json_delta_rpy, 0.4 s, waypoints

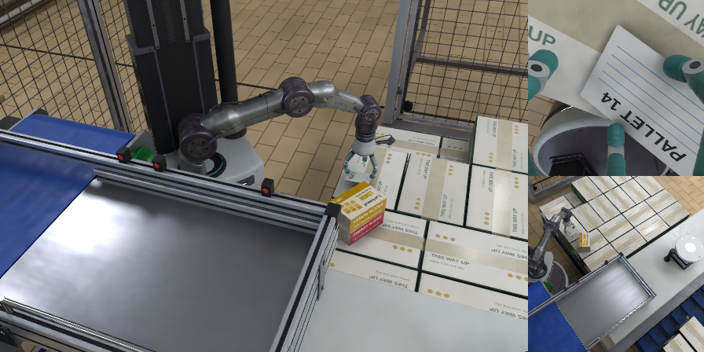R 176 489 441, 0 1 -100, 71 -70 0, 79, tips 0 -51 123, 38 22 123, -38 22 123. Camera 1161 -248 1480, -70 28 -66, 41 91 -4

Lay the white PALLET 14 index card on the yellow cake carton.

{"arm": {"position": {"x": 6.3, "y": -2.5, "z": 117.3}, "rotation": {"roll": 0.0, "pitch": -0.1, "yaw": -1.0}, "grip": 0.64, "thumb": {"thumb_x": 0.0, "thumb_y": -0.2, "thumb_z": 0.0}, "index": {"index_x": -0.7, "index_y": 0.0, "index_z": 0.0}, "middle": {"middle_x": 1.2, "middle_y": -0.5, "middle_z": 0.0}}}
